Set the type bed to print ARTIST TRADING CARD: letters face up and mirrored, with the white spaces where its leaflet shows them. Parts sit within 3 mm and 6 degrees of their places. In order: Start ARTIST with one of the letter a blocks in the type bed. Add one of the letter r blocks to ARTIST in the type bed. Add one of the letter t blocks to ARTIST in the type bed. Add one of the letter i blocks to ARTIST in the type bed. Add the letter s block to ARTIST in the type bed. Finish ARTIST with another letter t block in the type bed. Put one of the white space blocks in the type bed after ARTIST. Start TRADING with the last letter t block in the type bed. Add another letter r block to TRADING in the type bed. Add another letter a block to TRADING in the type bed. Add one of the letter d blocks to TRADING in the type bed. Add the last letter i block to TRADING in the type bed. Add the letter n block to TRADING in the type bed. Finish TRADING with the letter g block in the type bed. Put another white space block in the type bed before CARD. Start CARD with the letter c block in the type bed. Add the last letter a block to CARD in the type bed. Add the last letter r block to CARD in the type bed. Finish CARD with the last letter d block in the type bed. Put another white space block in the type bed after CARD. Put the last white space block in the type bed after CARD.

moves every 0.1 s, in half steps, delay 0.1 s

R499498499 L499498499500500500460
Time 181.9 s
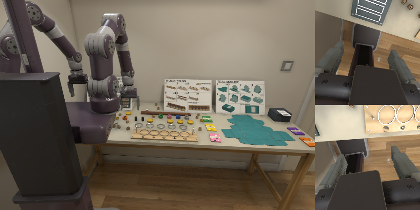C524 R458614487500600500600500504094e451493457 L383593492500600501600500504094e363484448

R501496499 L494500500500492500460
R506494497 L489504502500482500460
R513490496 L476508506500462500474
R521486496 L461512511500440500500
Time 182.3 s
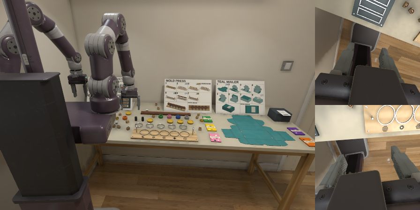C524 R460612487500600500600500504094e452493456 L381594493500600500598500520035e362484450

R530482497 L451518513500424500500
R534480495500500500500 L444520514500416500500
R534480495 L442520514501412501500
R536480494 L442520511501408501500
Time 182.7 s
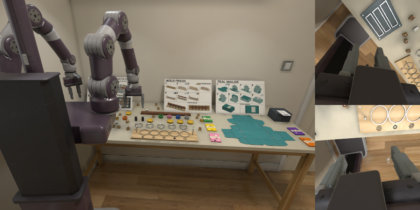C524 R467609486499600500600501504094e455491453 L369598496500600500568500574035e358486454

R536478491 L439522508501406501500
R536478491 L439522505501408501500
R536480491 L439520502501410501500
R536480488 L439520499501410501500
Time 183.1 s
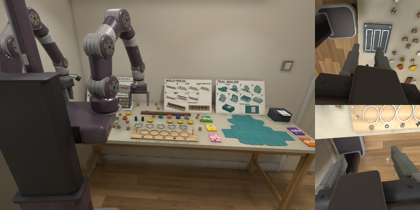C524 R475604484499600500600501504094e458489450 L356603498501600500503500600035e352489458

R536478486 L439522499501408501500
R536478486 L439522497499408501500
R536480486 L439520494499408501500
R534480484 L439520491501408501500
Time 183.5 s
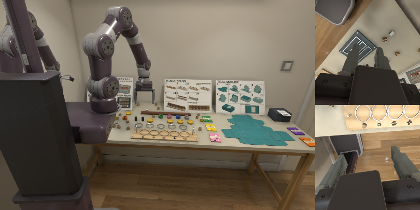C524 R484600482499600500600501504094e460487446 L343608498501600500437501578035e345491462

R532480484 L445520488501416501500
R529482484 L452518487500426503500
R523486487 L462514489500442503500
R514490492 L476508492500462503500
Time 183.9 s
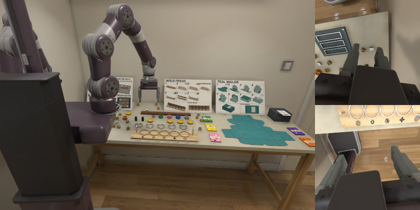C524 R490596479500600500600500504094e461486444 L332613496501600500405500532035e339494463

R507494493 L487502495501480501500
R502498496500500500500 L494500497500494500500
hold
hold
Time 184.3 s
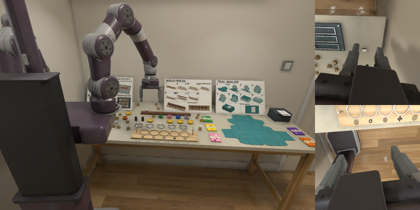C524 R491596478500600500600500504094e461486443 L330613495500600500403500523035e338494463

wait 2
R500498497 L500498497
R499498496
L499498496
hold
L500498497
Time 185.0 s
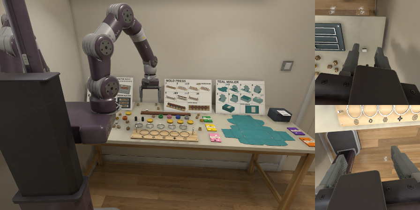C524 R491596478500600500600500504094e461486443 L330613495500600500403500524035e338494463

hold
B500501496
B502503485
B504505470
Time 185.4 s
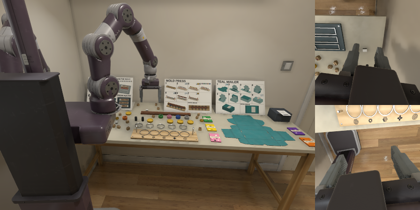C524 R492596476500600500600500502094e461486442 L332613496500600500403500526035e339494465

B505507457
B506509446
B507511437
B508512431
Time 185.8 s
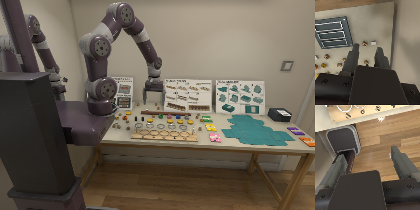C524 R498596463500600500599500485094e463486434 L344613508500600500409500541035e345494476

B508512429
B508511430
B508510435
B507510442
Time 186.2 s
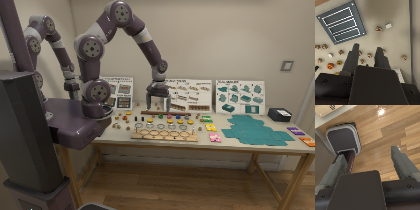C524 R503596443500600500594500465094e463486423 L362613521500600500419500559035e357494488

B505508453
B504506466
B502504480
R500498497
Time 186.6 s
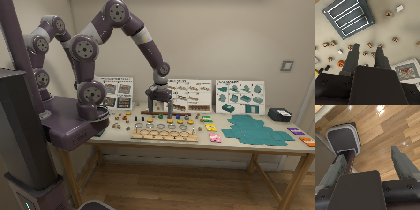C524 R504596433500600500589500455094e461486417 L372613525500600500426500568035e363494494

hold
hold
hold
hold
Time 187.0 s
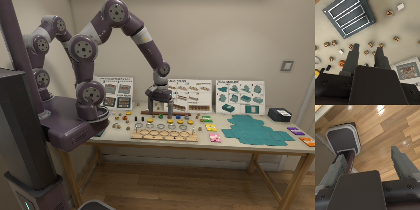C524 R504596433500600500589500455094e461486417 L372613525500600500426500568035e363494494

hold
R499504499 L499504499
R499514499e500516500 L499514499e500516500
R499526499e497530500 L499528499e500530497
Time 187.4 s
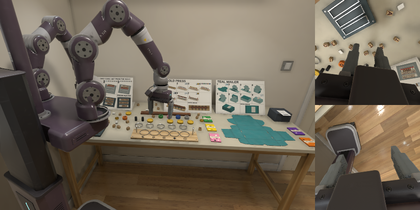C524 R504598433500600500589500455094e462487417 L372615525500600500426500568035e363495494

R499538499e499540499 L499538499e499540499
R499548499e504544502 L499546499e501546504
R499548499e506544503 L499548499e501546507
R499542499e501540501 L499544499e501542504
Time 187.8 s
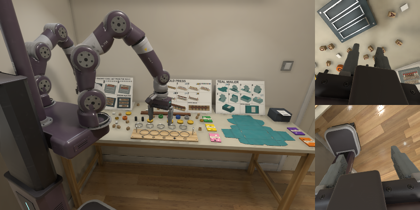C524 R504608433500600500589500455094e463497417 L372625525500600500426500568035e364505495

R499538499e500540500 L499540499e500540500
R497538497e499540499 L499538499e499540499
R497538497e499540499 L499536499e499540499
R499538499e499540499 L499536499e499540499
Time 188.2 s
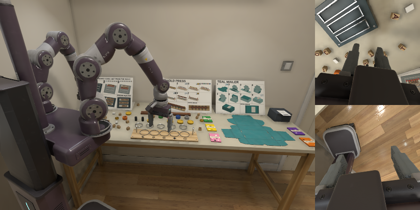C524 R504617433500600500589500455094e463506417 L372634525500600500426500568035e364514495

R499540499e500542500 L499540499e500542500
R499538499e499540499 L499538499e500540500
R499536499e499540499 L499538499e499540499
R499538499e500540500 L499540499e500542500
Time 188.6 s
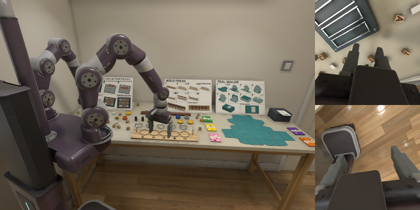C524 R504626433500600500589500455094e462515417 L372643525500600500426500568035e364523495

R499538499e500540500 L499538499e500540500
R499532499e496538498 L499532499e499536496
R499520499e492530497 L499520499e497526491
hold
